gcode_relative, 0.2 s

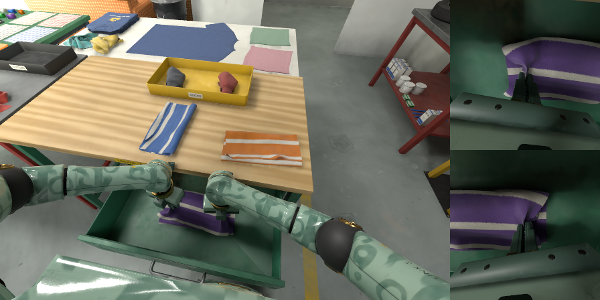R 361 64 728, 0 0 -100, 14 -99 0, 4. L 366 251 727, 0 0 -100, -18 -98 0, 4. Base. Head 10 52. Camera 127 13 1406, 61 11 -79, 17 -99 0

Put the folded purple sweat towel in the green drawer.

T1 G91 G1 X0.3 Y-0.1 Z-3.3 A0.0 B0.0 C0.0 S4.9
T2 G91 G1 X0.0 Y0.5 Z-3.5 A0.0 B0.0 C0.0 S0.0
